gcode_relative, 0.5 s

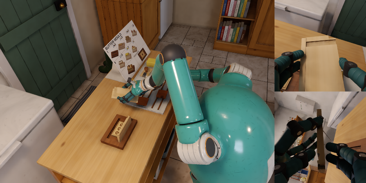R 499 -49 997, 37 93 0, 34 -14 -93, 18, tips 0 -17 143, 12 18 145, -12 17 145. L 543 6 1014, 80 23 -56, 36 -92 15, 63, tips 0 41 145, 12 -38 147, -12 -41 147. Base. Camera -61 648 1855, 44 -57 -69, -83 -56 -7

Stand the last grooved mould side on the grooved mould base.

T1 G91 G1 X4.5 Y10.9 Z0.8 A0.0 B0.0 C0.0 S8.0
T1 M100 (thumb) 0.0 4.1 1.7
T1 M100 (index) 0.0 -4.3 1.0
T1 M100 (middle) 0.0 -4.0 1.0
T2 G91 G1 X0.0 Y0.0 Z0.0 A0.0 B0.0 C0.0 S48.2
